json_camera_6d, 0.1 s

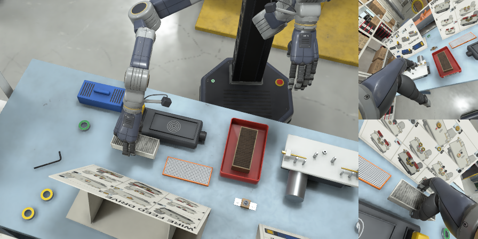R -145 77 1370, 1 48 88, -31 84 -45, 54, tips 15 11 124, 24 80 125, 7 81 125, -10 42 57, -22 42 51. L 333 -147 1241, 1 48 88, 4 -88 47, 96, tips 15 12 123, 21 -106 124, 4 -106 125, -13 -107 122, -28 -104 102. Camera 2165, -1 -48 -88
{"right": {"position": [-0.145, 0.077, 1.370], "rotation": [0.952, 0.266, -0.152, -0.306, 0.838, -0.451], "gripper": 0.054, "thumb": [0.015, 0.011, 0.124], "index": [0.024, 0.080, 0.125], "middle": [0.007, 0.081, 0.125], "ring": [-0.010, 0.042, 0.057], "little": [-0.022, 0.042, 0.051]}, "left": {"position": [0.333, -0.147, 1.241], "rotation": [-0.999, -0.027, 0.030, 0.038, -0.879, 0.475], "gripper": 0.096, "thumb": [0.015, 0.012, 0.123], "index": [0.021, -0.106, 0.124], "middle": [0.004, -0.106, 0.125], "ring": [-0.013, -0.107, 0.122], "little": [-0.028, -0.104, 0.102]}}

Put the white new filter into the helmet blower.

{"right": {"position": [-0.146, 0.062, 1.342], "rotation": [0.952, 0.265, -0.151, -0.305, 0.839, -0.450], "gripper": 0.040, "thumb": [0.017, 0.036, 0.120], "index": [0.023, 0.068, 0.124], "middle": [0.006, 0.068, 0.123], "ring": [-0.010, 0.043, 0.056], "little": [-0.022, 0.042, 0.051]}, "left": {"position": [0.333, -0.147, 1.242], "rotation": [-0.999, -0.028, 0.029, 0.038, -0.879, 0.475], "gripper": 0.096, "thumb": [0.015, 0.012, 0.123], "index": [0.021, -0.106, 0.124], "middle": [0.004, -0.106, 0.125], "ring": [-0.013, -0.107, 0.122], "little": [-0.028, -0.104, 0.102]}}
